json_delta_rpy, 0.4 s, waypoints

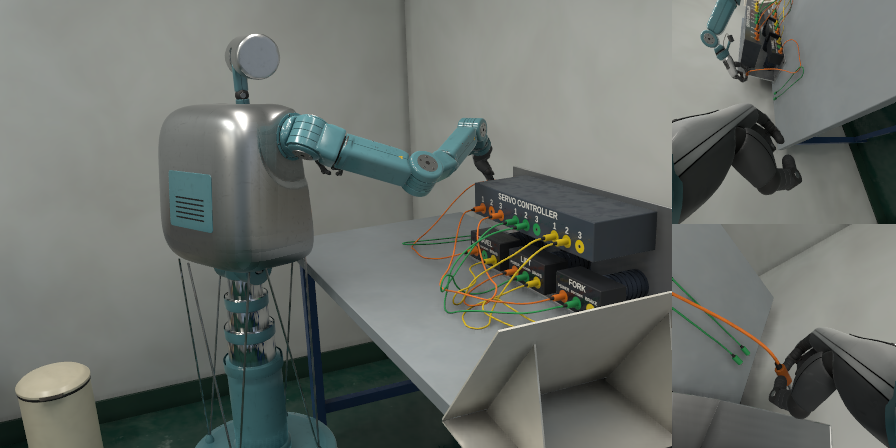R 653 -430 191, 23 -36 -90, 81 59 -3, 3, tips 18 33 106, 18 58 108, 7 45 63. L 592 158 186, 50 0 -87, -1 100 0, 12, tips 18 -28 106, 17 -66 108, 7 -44 74. Base. Camera -1160 -1410 653, 72 65 -26, 65 -75 -7

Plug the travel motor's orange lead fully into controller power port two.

{"right": {"position": {"x": -52.8, "y": -1.9, "z": 81.4}, "rotation": {"roll": 1.0, "pitch": 2.4, "yaw": 5.3}, "grip": 0.00, "thumb": {"thumb_x": 0.2, "thumb_y": 9.0, "thumb_z": -4.2}, "index": {"index_x": 2.0, "index_y": -10.7, "index_z": -6.1}, "middle": {"middle_x": 0.0, "middle_y": 0.1, "middle_z": 0.6}}, "left": {"position": {"x": 0.0, "y": 0.0, "z": 0.1}, "thumb": {"thumb_x": -0.1, "thumb_y": 0.2, "thumb_z": 0.0}, "index": {"index_x": 0.4, "index_y": -0.8, "index_z": 0.3}, "middle": {"middle_x": 0.0, "middle_y": 0.0, "middle_z": 0.1}}, "base": {"forward": 0.2, "left": 0.2, "turn_left": 0.0}}
